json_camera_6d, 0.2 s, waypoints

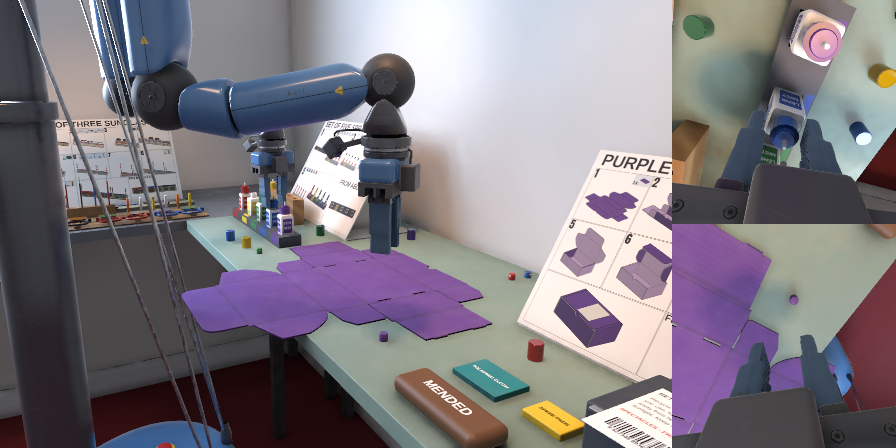R 71 25 807, 1 97 24, -39 23 -89, 30. L -153 -56 1379, 1 97 24, -82 14 -56, 34. Base. Camera 366, -1 -97 -24
{"right": {"position": [0.071, 0.025, 0.807], "rotation": [0.921, 0.086, -0.379, -0.388, 0.225, -0.894], "gripper": 0.030}, "left": {"position": [-0.153, -0.056, 1.379], "rotation": [0.573, 0.191, -0.797, -0.819, 0.143, -0.555], "gripper": 0.034}, "base": [0.000, 0.000, 0.000]}

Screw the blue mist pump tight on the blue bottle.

{"right": {"position": [0.071, 0.025, 0.807], "rotation": [0.925, 0.084, -0.370, -0.379, 0.226, -0.897], "gripper": 0.030}, "left": {"position": [-0.153, -0.056, 1.379], "rotation": [0.899, 0.097, -0.428, -0.439, 0.219, -0.871], "gripper": 0.034}, "base": [0.000, 0.000, 0.001]}
